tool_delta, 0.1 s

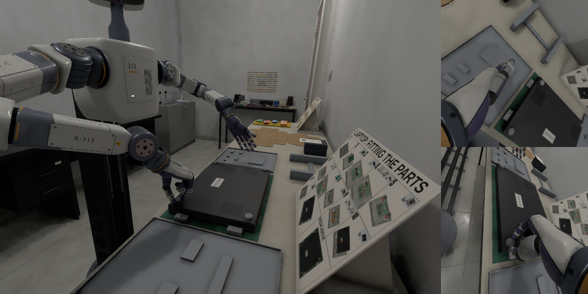R -121 342 569, -1 100 1, 75 0 66, 7, tips 13 32 124, 17 63 126, 7 45 70, -10 42 63, -22 41 57. L 105 270 966, 1 50 -86, -70 -61 -37, 30, tips 56 -104 74, 27 -143 97, 4 -154 102, -18 -145 97, -40 -123 85. Base. Camera 380, 1 30 95, 100 -3 0

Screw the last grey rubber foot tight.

R500500501500500500493t505504499i499496499m500500500r500500500l500500500 L500500500500500500499t501500500i500500500m500501501r500500500l500500500
